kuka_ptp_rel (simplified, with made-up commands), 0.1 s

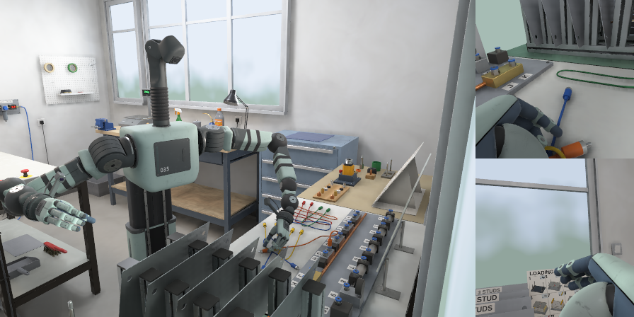R joints 144 123 60 120 35 -11 -52, 446 -390 322, 56 72 -41, 81 -37 45, 81, tips 13 -10 103, 18 89 104, 3 90 105, -11 90 102. L joints 78 71 61 103 5 -20 -66, 416 206 22, -25 -64 -73, -92 39 -2, 17, tips 13 -18 104, 13 -60 105, 5 -36 62, -8 -33 55. Torso joints 790. Base. Camera 1183 -559 632, -75 61 -25, 64 77 -1

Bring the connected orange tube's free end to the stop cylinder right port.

L: PTP_REL {A1 -0.44, A2 -0.43, A3 -0.15, A4 -0.54, A5 -0.56, A6 -0.08, A7 -0.06}
L: GRIP(17.1)
